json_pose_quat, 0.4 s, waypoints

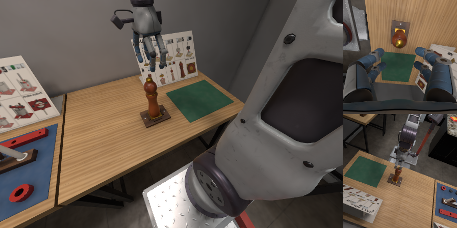R 698 22 294, 0 0 -100, 99 15 0, 67, tips 18 -41 147, 18 41 146, -18 42 147, -18 -42 146. Camera 299 153 483, 57 -31 -76, -48 -88 0
{"arm": {"position": [0.698, 0.022, 0.294], "rotation": [0.001, 0.651, 0.759, -0.001], "gripper": 0.067, "thumb": [0.018, -0.041, 0.147], "index": [0.018, 0.041, 0.146], "middle": [-0.018, 0.042, 0.147], "ring": [-0.018, -0.042, 0.146]}}

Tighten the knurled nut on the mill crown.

{"arm": {"position": [0.698, 0.022, 0.332], "gripper": 0.077, "thumb": [0.018, -0.047, 0.147], "index": [0.018, 0.047, 0.146], "middle": [-0.018, 0.047, 0.147], "ring": [-0.018, -0.047, 0.146]}}
